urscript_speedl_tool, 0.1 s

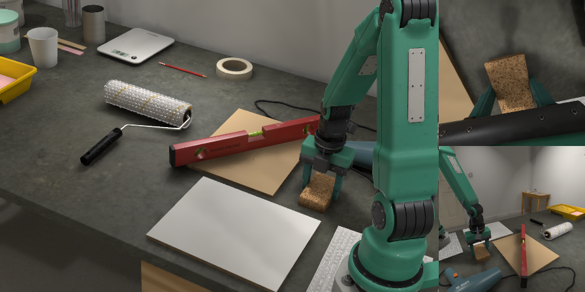R 282 867 1106, 0 100 0, 88 0 -47, 61. Camera 891, 3 57 82, 100 -5 0

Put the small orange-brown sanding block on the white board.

speedl(in_tool([-0.056, -0.055, -0.105, 0.00, 0.00, 0.00]), a=5)
rq_move(137)
